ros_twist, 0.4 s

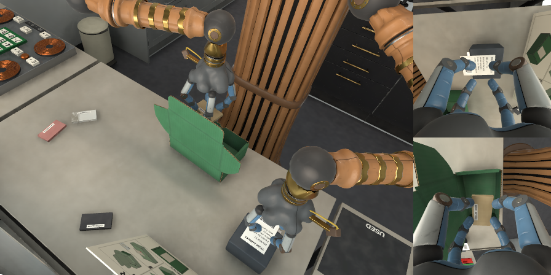R 402 -36 207, 0 -1 -100, -60 80 -1, 56, tips 0 -38 177, 39 6 177, 4 38 176, -38 -6 176. L 614 316 157, 0 0 -100, 75 66 0, 50, tips 0 35 179, 34 0 179, 0 -34 178, -34 0 179. Base. Camera 988 280 871, -56 -29 -78, -56 82 10

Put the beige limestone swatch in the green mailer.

right_twist: {linear: {x: 0.006, y: 0.072, z: -0.168}, angular: {x: 0.00, y: 0.01, z: 0.15}}
right_gripper: {position: 0.041}
right_thumb: {thumb_x: 0.000, thumb_y: 0.000, thumb_z: 0.000}
right_index: {index_x: 0.000, index_y: 0.000, index_z: 0.000}
right_middle: {middle_x: 0.000, middle_y: 0.000, middle_z: 0.000}
right_ring: {ring_x: 0.000, ring_y: 0.000, ring_z: 0.000}
left_twist: {linear: {x: 0.000, y: 0.000, z: 0.000}, angular: {x: 0.00, y: 0.00, z: 0.00}}
left_gripper: {position: 0.050}
left_thumb: {thumb_x: 0.000, thumb_y: 0.000, thumb_z: 0.000}
left_index: {index_x: 0.000, index_y: 0.000, index_z: 0.000}
left_middle: {middle_x: 0.000, middle_y: 0.000, middle_z: 0.000}
left_ring: {ring_x: 0.000, ring_y: 0.000, ring_z: 0.000}
cmd_vel: {linear: {x: 0.000, y: 0.000}, angular: {z: 0.000}}
